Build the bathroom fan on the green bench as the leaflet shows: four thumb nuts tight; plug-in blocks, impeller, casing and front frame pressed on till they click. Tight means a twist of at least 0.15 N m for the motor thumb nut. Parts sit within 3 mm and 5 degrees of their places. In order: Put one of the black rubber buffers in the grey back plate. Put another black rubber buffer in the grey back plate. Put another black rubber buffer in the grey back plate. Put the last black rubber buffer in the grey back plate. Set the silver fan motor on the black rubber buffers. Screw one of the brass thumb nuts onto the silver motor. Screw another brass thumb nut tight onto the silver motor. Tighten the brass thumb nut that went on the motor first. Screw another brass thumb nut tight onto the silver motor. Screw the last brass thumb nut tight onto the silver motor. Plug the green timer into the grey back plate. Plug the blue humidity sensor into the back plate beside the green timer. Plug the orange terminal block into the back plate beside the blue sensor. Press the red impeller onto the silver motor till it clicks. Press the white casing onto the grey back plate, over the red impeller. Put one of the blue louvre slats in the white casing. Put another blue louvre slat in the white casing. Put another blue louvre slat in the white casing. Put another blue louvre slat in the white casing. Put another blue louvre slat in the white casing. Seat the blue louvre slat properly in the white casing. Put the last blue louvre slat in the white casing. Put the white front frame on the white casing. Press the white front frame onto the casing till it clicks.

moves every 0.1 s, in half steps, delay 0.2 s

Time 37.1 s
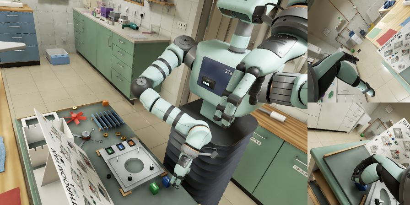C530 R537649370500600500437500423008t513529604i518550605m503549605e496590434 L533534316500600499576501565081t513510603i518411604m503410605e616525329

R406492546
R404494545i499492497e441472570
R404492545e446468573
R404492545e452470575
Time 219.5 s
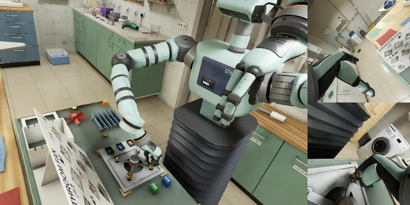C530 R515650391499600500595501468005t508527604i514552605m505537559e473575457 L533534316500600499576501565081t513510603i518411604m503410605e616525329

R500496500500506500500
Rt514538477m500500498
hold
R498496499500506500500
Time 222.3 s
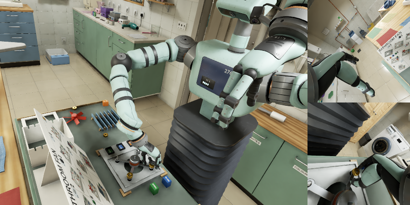C530 R513650389499600500598501480020t513520605i511568606m505537562e473575457 L532534315500600500576500565081t513510603i518411604m503410605e616525329

R502494505500454500500i501494500e524498460
R499498502500472500500
R500498500502486501500
Ri500499499
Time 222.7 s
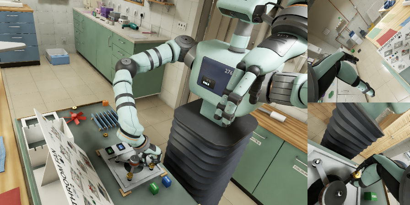C530 R514650390500600500598500520016t513520605i513560606m505537562e478577448 L533533316499600499576501565081t513510603i518411604m503410605e616525329

R501498503499498502500
Ri500498499
hold
R503496503t500505500i500501500
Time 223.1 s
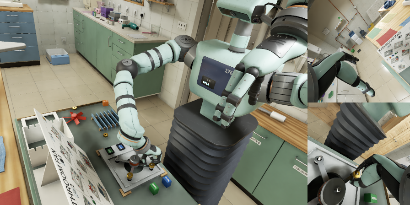C530 R514650390499600500596501527016t513520605i513560605m505537562e480577446 L533534315500600499576501565081t513510603i518411604m503410605e616525329

R505498502500502500500i500501500
R507498503500504500500t500505500
R505498502500504500500t500505500
R503498503500506500500t500505500
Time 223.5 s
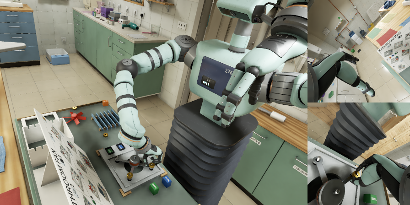C530 R514650390499600500597501526012t513524605i513560605m505537562e480577446 L533534316500600499576501565081t513510603i518411604m503410605e616525329

R501498503500512500500t500508498i501492499
R501496503498520499500t502523490i503478493m500500498
R503496503498526499500t505535480i506466484m500500497
R503496503500522500500t505539476i506465480
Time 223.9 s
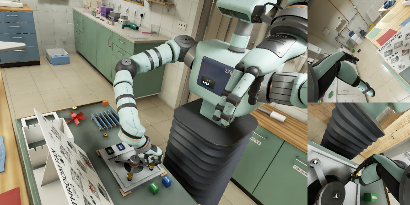C530 R514650390499600501598501518007t513527605i513556605m505537562e479577447 L533534316500600499576501565081t513510603i518411604m503410605e616525329

R503496503500512500500t506539475i507464479m500500497
R503496503t506539476
Rm500500497
hold
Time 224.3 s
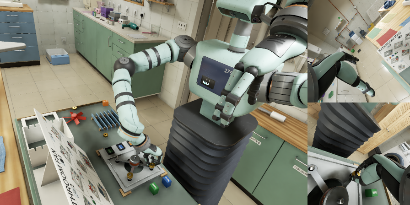C530 R514650390499600500600501506004t512529604i513554604m505537558e477577450 L533534316500600499576501565081t513510603i518411604m503410605e616525329

R503496503500508500500
R503496503500522500500t507539475m500500498
R501496503500534500500
R501496503498540499500e484492526
R501496503498540499500t508535480i505470484m500501498
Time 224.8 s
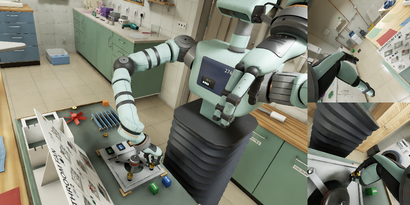C530 R515650390499600500600501501005t512528604i513554604m505537556e476577452 L533534316500600499576501565081t513510603i518411604m503410605e616525329

R502496501500540500500t509529486i503476489m500500498
R502496501500532500500t510522491i502483493m500500498
R502496501498516499500t511523490i501481492m500501499
Rt512527487i501477490
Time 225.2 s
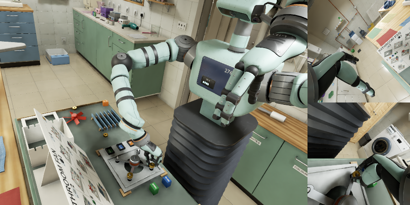C530 R515650391499600501595501468004t507529603i515554604m506537553e473575458 L533534316500600499576501565081t513510603i518411604m503410605e616525329

R502496501t513531483i504473487
Rt514535480i505470484
R501496503500508500500t514539475i504465479
R501496503500524500500
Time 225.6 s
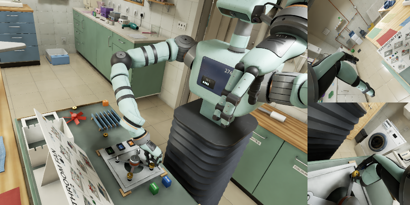C530 R515650390500600500592500461005t508529604i516554604m505538552e472574459 L533534316500600499576501565081t513510603i518411604m503410605e616525329

R502496501499536502500i506466480e492472503
R500496500499540502500t516539474
R499496502500540500500
R498496499500542500500
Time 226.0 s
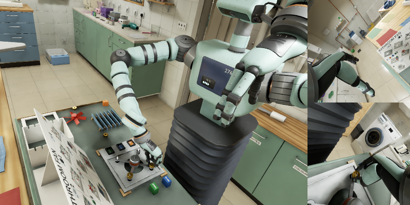C530 R515650390499600500585501448004t506529603i515553604m505538552e471571460 L533534316500600499576501565081t513510603i518411604m503410605e616525329

R498496499500534500500t519539474e507446475
hold
R498496499499506502500
Rt521539474
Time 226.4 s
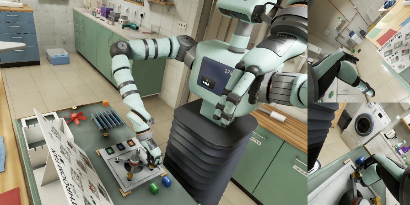C530 R515650391500600501568501426003t504529603i515553604m505538552e471562457 L533534316500600499576501565081t513510603i518411604m503410605e616525329

R497496501
hold
R497496501500508500500t522540473i506467480e500498500
R497498501500524500500e496506509
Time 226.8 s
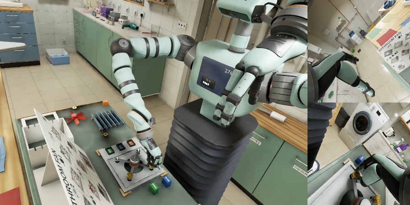C530 R515650391500600500566501425004t505529603i515553604m505538552e471560456 L533534316500600499576501565081t513510603i518411604m503410605e616525329

R499498502499536502500
R499496502499540502500
R497496501500544500500
R497496501500544500500
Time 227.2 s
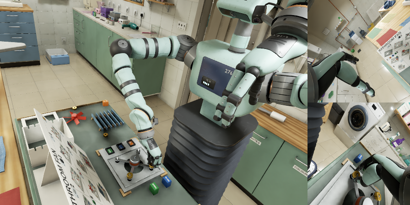C530 R515650391500600501555501416004t505529603i515553604m505538552e470562459 L533534315500600499576501565081t513510603i518411604m503410605e616525329

R496496500499536502500
hold
hold
hold
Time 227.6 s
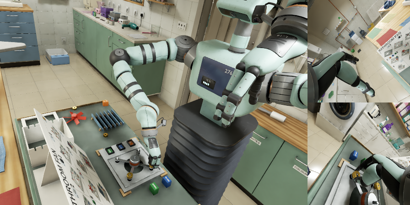C530 R515650390500600501529501404004t505529603i515553604m505538552e469575466 L533534316500600499576501565081t513510603i518411604m503410605e616525329

R499498502500500500500
hold
hold
hold
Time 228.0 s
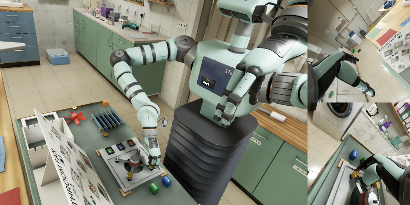C530 R515650390500600501528501404004t505529603i515553604m505538552e469575467 L533534316500600499576501565081t513510603i518411604m503410605e616525329

R501498503500500500500
hold
hold
hold
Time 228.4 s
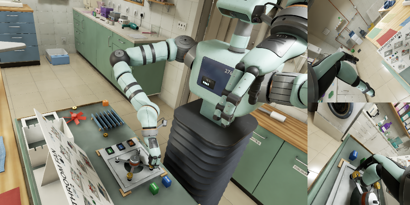C530 R515650390500600500530500404004t505529603i515553604m505538552e469575467 L533534316500600499576501565081t513510603i518411604m503410605e616525329

Rt517534482i503472486
R497496501500506500500t507512497i500490497
R495496502499508502500t500499500i500501500
R495496502i499501500
Rt501498500i500501500
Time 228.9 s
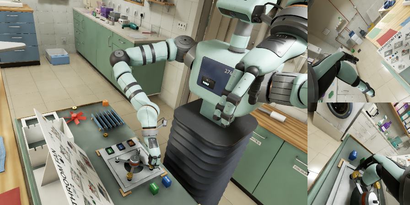C530 R515650390500600500528500404005t504528603i515554604m505538552e469575467 L533534316500600499576501565081t513510603i518411604m503410605e616525329

Rt501498500i500501500
Rt502493500i500505500m500499502
Rt504488500i498511500m500499505
Rt506490501i498510500m500498506
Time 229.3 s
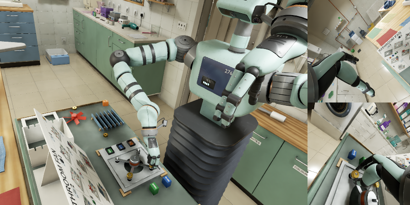C530 R515650390499600500526500404009t505526603i515557605m505538552e469576467 L533534316500600499576501565081t513510603i518411604m503410605e616525329

Rt505494501i498505500m500499506
Rt504498501i499499500m500500505
Ri499497500
R501494503i500497500
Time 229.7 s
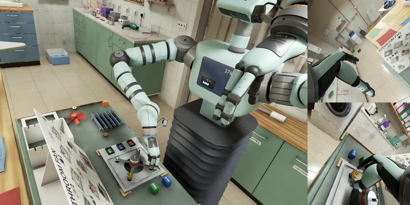C530 R515650390499600500526500404024t511515604i513567605m505536559e469576467 L533534316500600499576501565081t513510603i518411604m503410605e616525329

R501480503500494500500m500500501
R498466499500488500500
R493460495500480500500
R486464492503474499500
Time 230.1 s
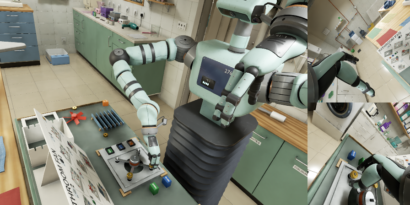C530 R515647390499600500529500404023t512515605i513564605m505536562e469574467 L533534316500600499576501565081t513510603i518411604m503410605e616525329

R480478487503468499500
R471492481500466500500
R465496476499468502500
R467496477499468502500e501528498
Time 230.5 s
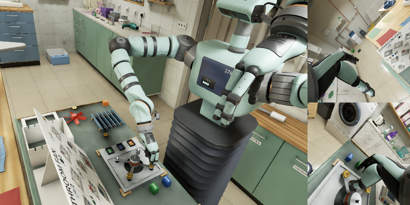C530 R511642388499600501549501413022t512515605i513564605m505536562e469560462 L533534316500600499576501565081t513510603i518411604m503410605e616525329

R471496481501464498500e499558508
R470496483501464498500
R469498482498466499500
R470500483500466500500
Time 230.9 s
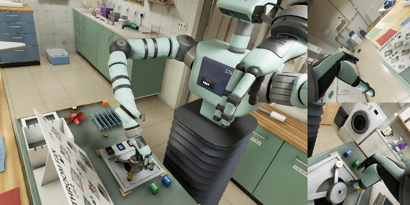C530 R503642382499600501569501428022t512515605i513564605m505536562e470562459 L533534316500600499576501565081t513510603i518411604m503410605e616525329

R473504482500466500500
R477510483500466500500
R484518491500470500500
R491526496499474502500
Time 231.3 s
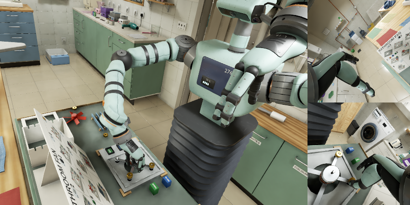C530 R497642378500600501584501446022t512515605i513564605m505536562e473572456 L533534316500600499576501565081t513510603i518411604m503410605e616525329

R496526498499482502500
R499520502499488502500
R498510504
R501504503500496500500e508516497
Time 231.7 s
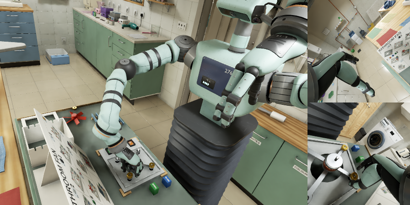C530 R495649376500600500593500464022t512515605i513564605m505536562e478578450 L533534316500600499576501565081t513510603i518411604m503410605e616525329

hold
hold
hold
hold
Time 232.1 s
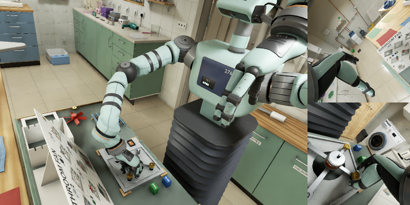C530 R495650376500600500594500467022t512515605i513564605m505536562e479581449 L533534316500600499576501565081t513510603i518411604m503410605e616525329

R500498500500502500500t501505500i500496500
R499498497
R501498498500504500500t501505500i500496500
R502496501499504502500t500505500i500496500
R501496503499508502500t500504500
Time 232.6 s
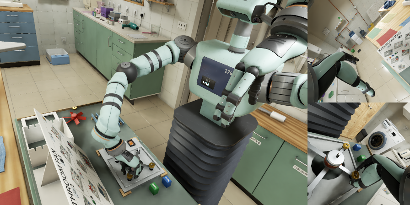C530 R494650375500600501594500466017t513519605i513560605m505536562e479581448 L533534316500600499576501565081t513510603i518411604m503410605e616525329

R499496502500514500500t500505500i500496500
R499498502500522500500t500505500i500496500
R501498503498530499500t500499499i500496500
R501498503498534499500i500496500
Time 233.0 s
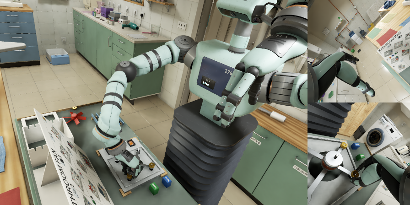C530 R494650375499600501591501458010t513523605i513556605m506536562e478581450 L533534316500600499576501565081t513510603i518411604m503410605e616525329

R501498503500536500500t501510497i501493498
R498496504500538500500t503527491i504478491m500500498
R498496504498538499500t505539480i507466480m500500497
R501496503498528499500t506540477i505463475e492480509
